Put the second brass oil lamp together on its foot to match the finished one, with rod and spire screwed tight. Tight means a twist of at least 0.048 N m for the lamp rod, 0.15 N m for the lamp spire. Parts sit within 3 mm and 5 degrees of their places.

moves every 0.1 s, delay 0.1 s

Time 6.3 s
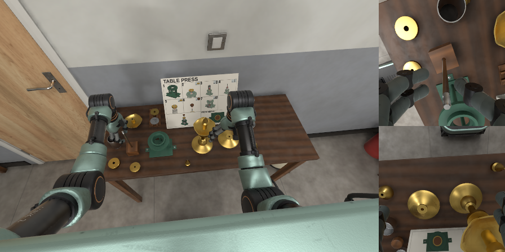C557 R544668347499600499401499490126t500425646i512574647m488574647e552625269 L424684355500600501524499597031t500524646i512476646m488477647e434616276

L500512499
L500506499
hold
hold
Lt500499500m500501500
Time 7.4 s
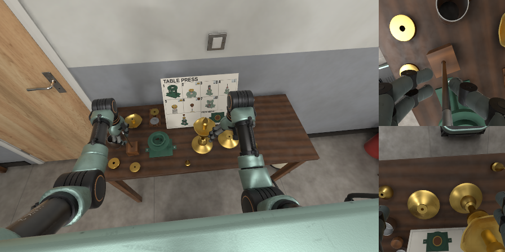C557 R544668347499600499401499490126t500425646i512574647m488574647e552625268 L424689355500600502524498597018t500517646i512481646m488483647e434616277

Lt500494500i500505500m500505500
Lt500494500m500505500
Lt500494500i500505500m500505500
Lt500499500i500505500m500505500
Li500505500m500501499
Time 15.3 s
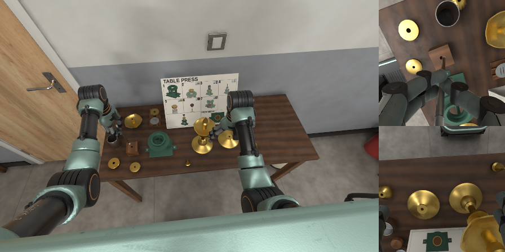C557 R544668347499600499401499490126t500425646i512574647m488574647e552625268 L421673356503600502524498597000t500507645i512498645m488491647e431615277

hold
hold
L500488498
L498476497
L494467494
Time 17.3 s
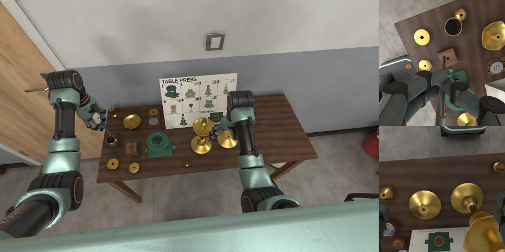C557 R544668347499600499401499490126t500425646i512574647m488574647e552625269 L412654351504600502524497597000t500507645i512498644m488492647e422614275

B507498460
B509497451
B510496444
B511496436
B512495431
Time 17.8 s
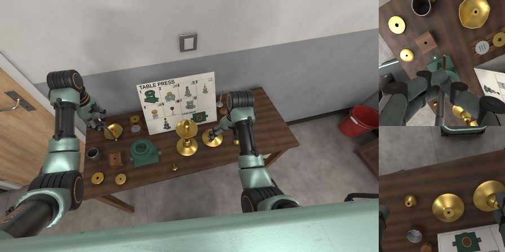C557 R544668347499600499401499490126t500425646i512574647m488574647e552625269 L412654351505600501524497597000t500507645i512498644m488492647e422614275

B513495426
B514494422
B515494417
B515494415
B515494415
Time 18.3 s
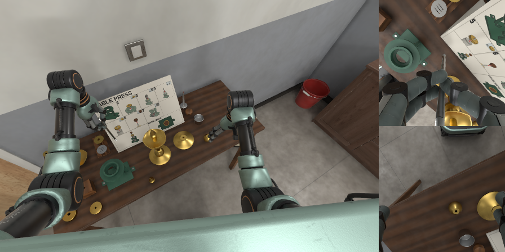C557 R544668347499600499401499490126t500425646i512574647m488574647e552625268 L412654351504600501524498597000t500507645i512498644m488492646e422614275

B515494416
B515494414
B514494418
B513494422
B513495426
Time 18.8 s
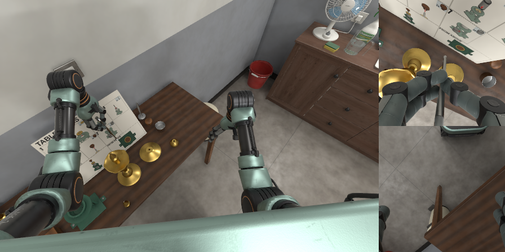C557 R544668347499600499401499490126t500425646i512574647m488574647e552625268 L412654351504600501524498597000t500507645i512498644m488492646e421614274

B512496430
B512496434
B510496443
B509497452
B507497458
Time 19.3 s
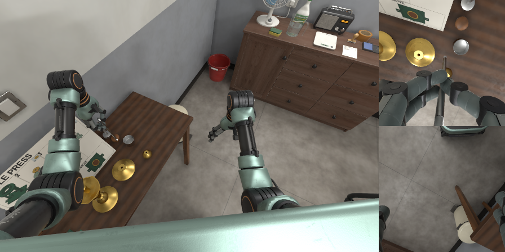C557 R544669347499600499401499490126t500425646i512574647m488574647e552625268 L412654351504600501524498597000t500507645i512498644m488492646e421614274

B506498467
B504499477
B503499486
hold
hold
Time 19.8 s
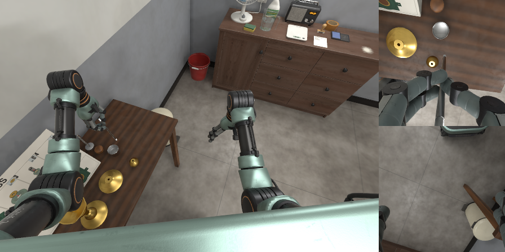C557 R544669347499600499401498490126t500425646i512574647m488574647e551625268 L412654351504600501524498597000t500507645i512498644m488492646e421614274

hold
hold
hold
hold
L491498493499499500500
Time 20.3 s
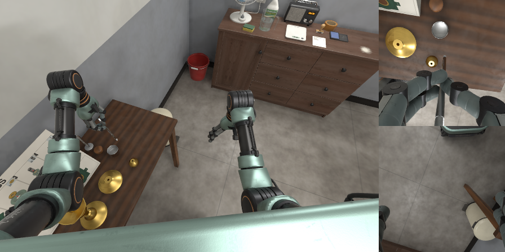C557 R544668347499600499401499490126t500425646i512574647m488574647e552625268 L412654351504600501524498597000t500507645i512498644m488492646e421614275

L483500485498498499500
L481510472498497499500
L485521462498497499500
L490528455498497499500
L493529454498498499500
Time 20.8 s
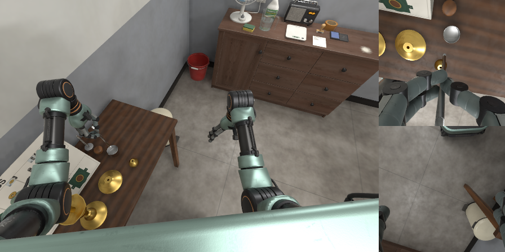C557 R544668347499600499401499490126t500425646i512574647m488574647e552625268 L406658341505600499521500598000t500507645i512498644m488492646e414616266

L495529454
L495527457499499499500t500492497
L495525463
L495522470499499500500
L496516479
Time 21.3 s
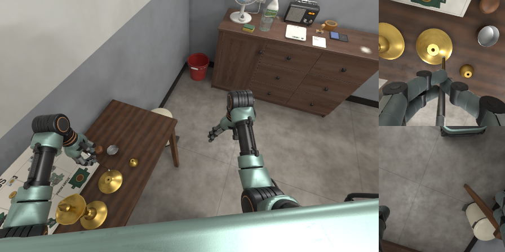C557 R544668347499600499401499490126t500425646i512574647m488574647e552625269 L402673320507600497518502598000t500507645i512498644m488492646e406620244

L497509485
L499504491
L500501496
hold
hold
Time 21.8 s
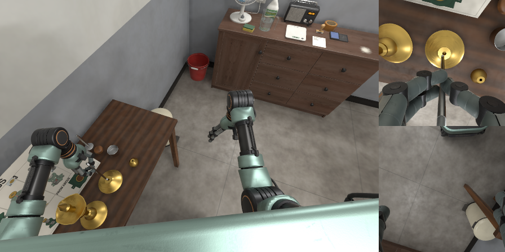C557 R544668347499600499401499490126t500425646i512574647m488574647e552625269 L401678313507600496518503598000t500507645i512498644m488492646e404619237

hold
hold
hold
L502498499
hold
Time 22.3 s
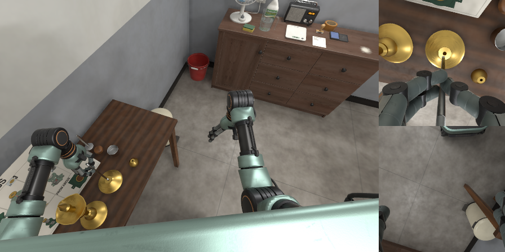C557 R544668347499600499401499490126t500425646i512574647m488574647e552625269 L401678313507600496518503598000t500507645i512498644m488492646e404619237

hold
hold
L500500499
L499502500
L499504501
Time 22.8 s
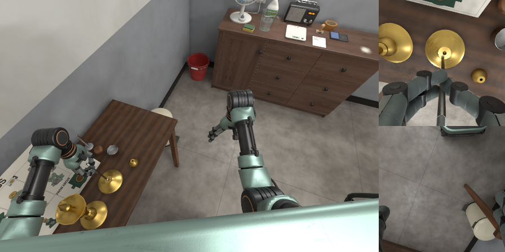C557 R544668347499600499401499490126t500425646i512574647m488574647e552625269 L401678313507600496518503598000t500507645i512498644m488492646e404619237

L499504502
L500503501
L500503501
L500503500
L500503499
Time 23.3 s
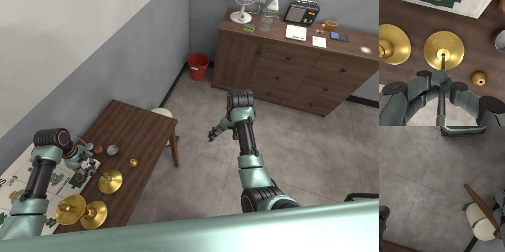C557 R544668347499600499401499490126t500425646i512574647m488574647e552625269 L400681314507600496518503598000t500507645i512498644m488492646e405620238

hold
L501502498
L502502498
L503502497501500501500
L503502497502500501500
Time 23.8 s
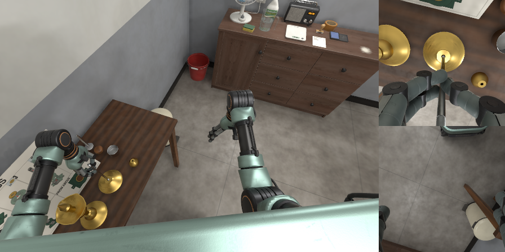C557 R544668347499600499401499490126t500425646i512574647m488574647e552625269 L400683314507600496518503598000t500507645i512498644m488492646e406620238

L503502496502500501500
L502503496502500501500
L502504498
hold
L501498499
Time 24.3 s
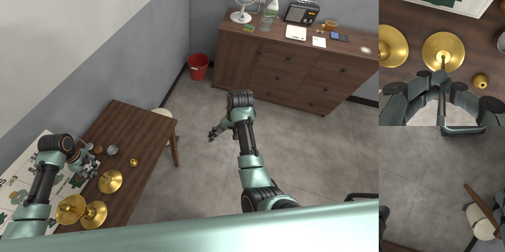C557 R544668347499600499401499490126t500425646i512574647m488574647e552625269 L401685313505600499518500598000t500507645i512498644m488492646e407621235

hold
L502498498
hold
hold
hold
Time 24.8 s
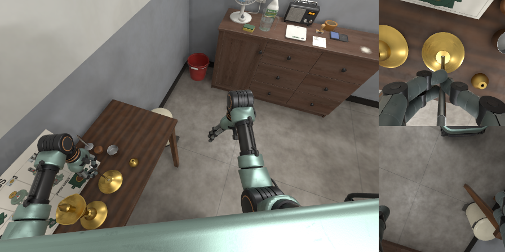C557 R544668347499600499401499490126t500425646i512574647m488574647e552625269 L401685313505600499518500598000t500507645i512498644m488492646e407621235

L503499500500523500500
L504499502500547500500
L504499502499559500500
L505499502499560500500
L505500501500560500500
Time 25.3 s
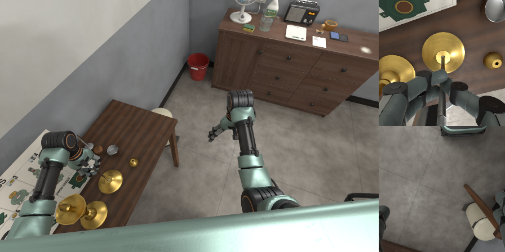C557 R544668347499600499401499490126t500425646i512574647m488574647e552625269 L401685314503600496572500569000t500507645i512498644m488492646e409622237

L505500500500560500500
L506500499500561500500
L506499497500561500500
L506499496500563500500
L505499495499562500500
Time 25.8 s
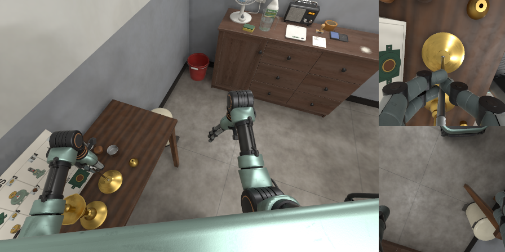C557 R544669347499600499401499490126t500425646i512574647m488574647e552625269 L403685314498600496595500469000t500506645i512498644m488491646e413624238

L504499494499562500500
L503499494500563500500
L502500493500564500500
L500500493500564500500
L499500493500563500500
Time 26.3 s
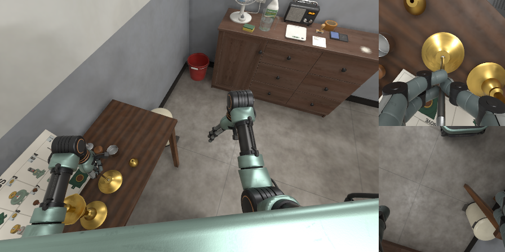C557 R544668347499600499401499490126t500425646i512574647m488574647e552625269 L404685313495600499514500401000t500506645i512498644m488491646e415624233

L498500493500562500500
L497500494500561500500
L496501495499560500500
L495501496500560500500
L495500496500559500500
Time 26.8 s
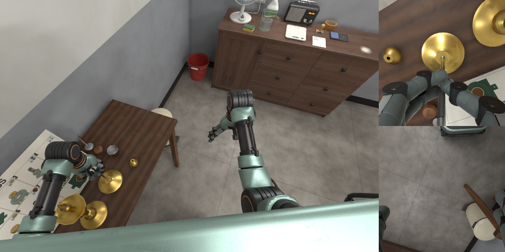C557 R544668347499600499401499490126t500425646i512574647m488574647e552625269 L403685311497600504419500442000t500506645i512498644m488492646e410622229

L495500497500559500500
L495500499500560500500t500490495i500504498m500509497
L495499500500558500500
L496499501500559500500
L497500502500559500500
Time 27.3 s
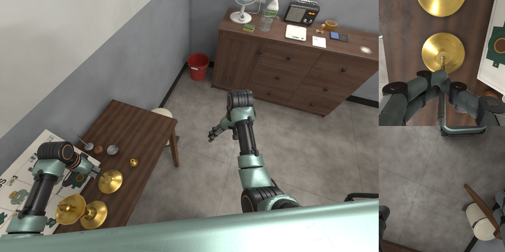C557 R544668348499600499401499490126t500425646i512574647m488574647e552625269 L401685311502600504409500543000t500506645i512498644m488491646e406620229

L498499503500557500500
L499499503500551500500
L500499502500532500500
hold
hold
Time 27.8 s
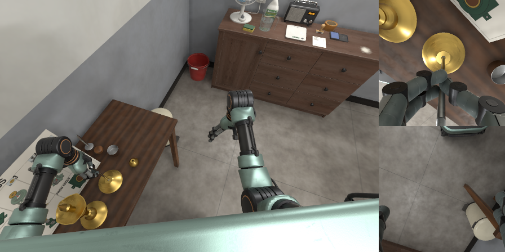C557 R544668347499600499401499490126t500425646i512574647m488574647e552625269 L401685312505600501468501595000t500505645i512498644m488492647e406620233

L502499499501499501500
L504497500501498504500t500493496i500502499m500508497
L505496501500495506500t500501499i500496501m500502499
L505496501500487505500t500508501i500489502m500495500
L505497500500476502500t500510501i500488502m500494500
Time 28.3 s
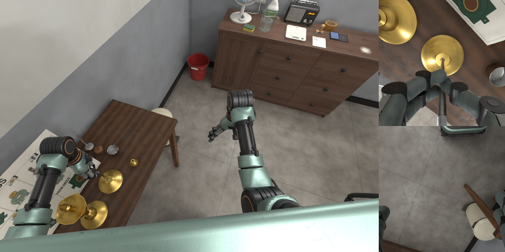C557 R544668347499600499401499490126t500425646i512574647m488574647e552625269 L401685312500600501463499593000t500507645i512496645m488491647e408621233

L505498498500461501500t500509501m500494500
L503499496500449500500m500496500
L502499496501444500500t500501500i500498500m500499500
L502499497501441500500
L503499498500442500500
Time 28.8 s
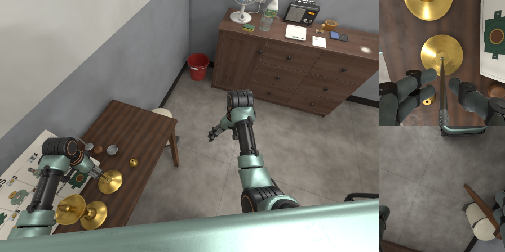C557 R544668347499600499401499490126t500425646i512574647m488574647e552625269 L402685311498600500408498538015t500517646i512486647m488485647e409622232

L504499499500443500500
L504498500500443500500
L504498500500441500500
L503498501501441500500
L502499502501441500500
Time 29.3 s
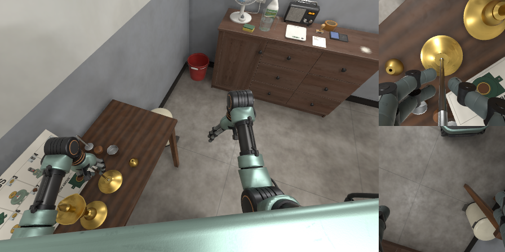C557 R544669347499600499401499490126t500425646i512574647m488574647e552625269 L403684311499600498419498441014t500516646i512485647m488485647e410622232

L502499502501442500500
L502499502500443500500
L501499502500443500500
L501499502500442500500
L500499502501443500500
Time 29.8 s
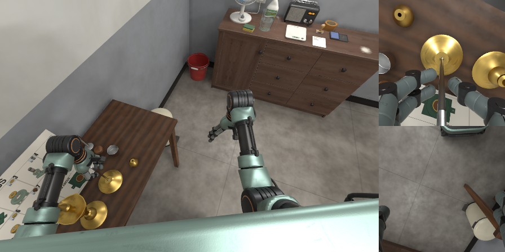C557 R544668347499600499401499490126t500425646i512574647m488574647e552625269 L404684313500600498510498401014t500516646i512485647m488485647e411623233

L500499502501443500500
L499499501501443500500
L499499501500442500500
L498499500500442500500
L498499500501442500500
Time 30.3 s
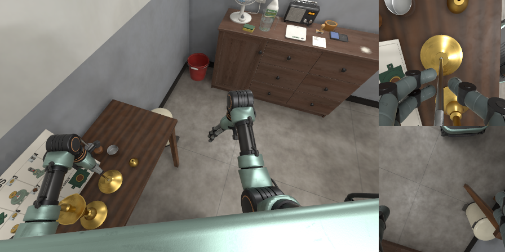C557 R544668347499600499401499490126t500425646i512574647m488574647e552625269 L403684314501600500590499457014t500516646i512485647m488485647e411623235

L497499499501442500500
L497499499500442500500
L498499498500443500500
L498499498500442500500t500495500i500504500m500504500
L498499497501442500500i500505500m500505500
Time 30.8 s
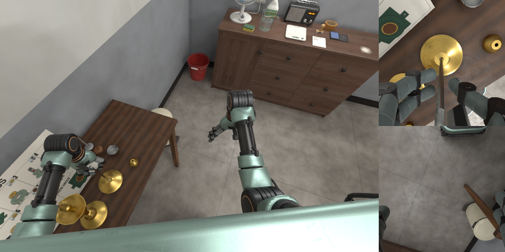C557 R544668347499600499401499490126t500425646i512574647m488574647e552625269 L402684314501600501583499556014t500516646i512485647m488485647e410622235

L499499497501445500500t500494500i500505500m500505500
L499499497500454500500t500494500i500505500m500505500
L500499498500467500500t500494500i500505500m500505500
L500499499500482500500t500499500i500505500m500501500
Lt500497498i500501499m500503498
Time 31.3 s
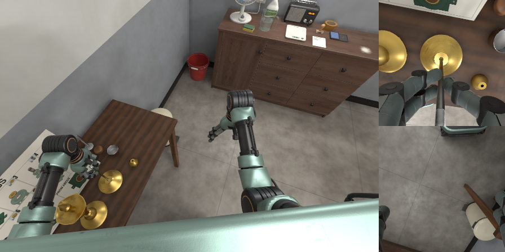C557 R544668347499600499401499490126t500425646i512574647m488574647e552625269 L401684313500600502518498598000t500509646i512493647m488490648e409622234

Lt500493496i500503498m500507497
L501499499t500489495i500505497m500509496
Lt500490496
Lm500509496
L501498498500502500500t500491496m500510496
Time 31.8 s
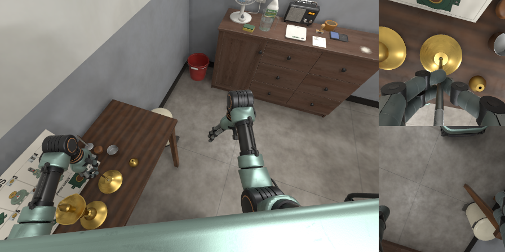C557 R544668347499600499401499490126t500425646i512574647m488574647e552625269 L401685313500600502517498599000t500507645i512497645m488490647e409622234

L501498499500511500500i500503499
L501498499500523500500m500511496
L502498500500540500500t500490495
L503498501500552500500
L504498500500559501500
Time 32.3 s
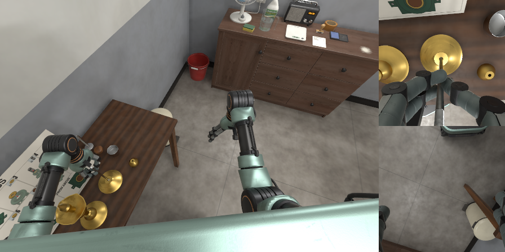C557 R544668347499600499401499490126t500425646i512574647m488574647e552625269 L402685314500600502555498583000t500507645i512498644m488491647e409622234

L504498500500560501500m500511495
L504499499500562500500
L504499499500561500500
L504499498500561500500
L504498498500561500500
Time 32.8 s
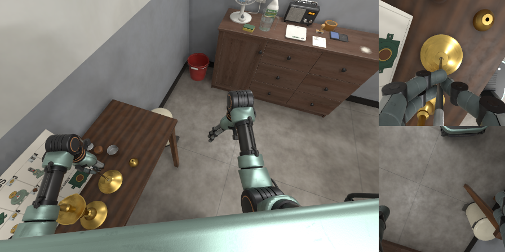C557 R544668347499600499401499490126t500425646i512574647m488574647e552625269 L403685314501600501600499493000t500507645i512498645m488491647e411623235

L503498498500562500500
L502498497500561500500
L502497497500560500500
L501497497500561500500
L501498497499561500500
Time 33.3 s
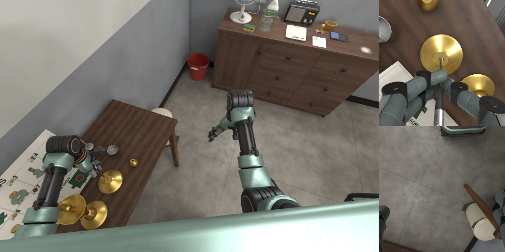C557 R544668347499600499401499490126t500425646i512574647m488574647e552625269 L404685313501600499541499409000t500507645i512498645m488491647e411623233

L501498497500561500500
L500498498500560500500
L499498498500561500500
L499498498500561500500
L499498498500561500500
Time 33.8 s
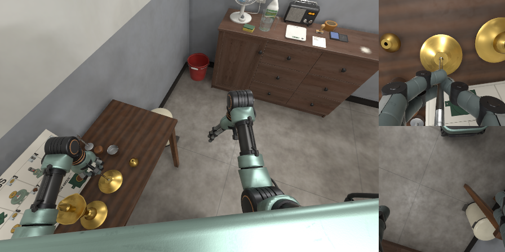C557 R544668348499600499401499490126t500425646i512574647m488574647e552625269 L403685312499600498438498422000t500507645i512498644m488491647e411623233

L498498498500560500500
L499498499500561500500
L499498500500560501500
L499497500500560501500
L500497501500561500500
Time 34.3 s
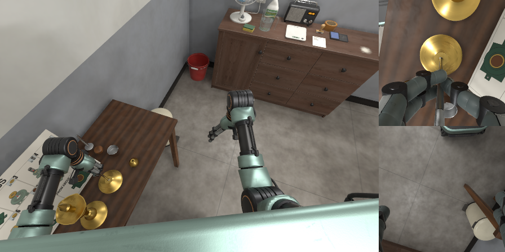C557 R544668347499600499401499490126t500425646i512574647m488574647e552625269 L402685312498600500401498517000t500507645i512498644m488491647e409622232

L500498502500561500500
L501497502500561500500
L501497501500556500500
L501497500500537500500
hold
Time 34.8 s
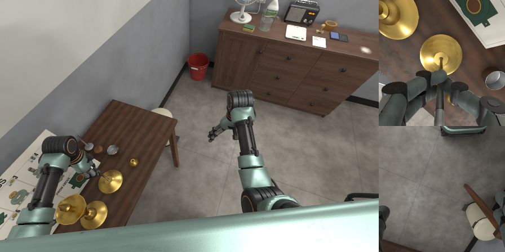C557 R544668347499600499401499490126t500425646i512574647m488574647e552625269 L401685313499600501463498593000t500507645i512498644m488491647e409622233

L502497499
hold
L502497499500500500500
hold
Lt500495498i500501499m500506497
L502497498500498500500t500501500i500501500m500501500
L502497498500491500500t500502500i500498500m500499500
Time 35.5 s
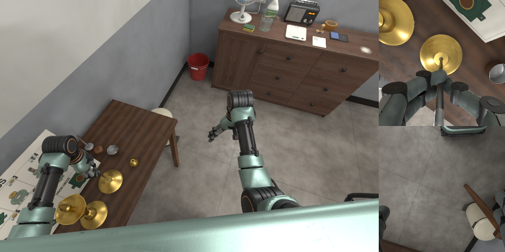C557 R544668347499600499401499490126t500425646i512574647m488574647e552625269 L402685313499600501468499595000t500508645i512498644m488491647e409622233

L502497498500481500500t500502500i500497500m500497500
L502498497500468500500t500503499i500495500m500496499
L502500496500454500500t500506500i500492501m500494500
L502500496500446500500t500506500i500491502m500496500
L502499497500443500500t500504500m500498500
